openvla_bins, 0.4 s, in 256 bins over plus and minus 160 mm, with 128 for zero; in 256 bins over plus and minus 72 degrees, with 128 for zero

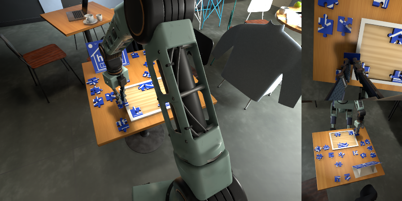R -151 -7 766, 0 65 76, 69 -55 48, 11. Base. Camera 663, 0 -65 -76

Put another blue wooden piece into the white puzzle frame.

148 122 133 128 82 74 1 128 128 128
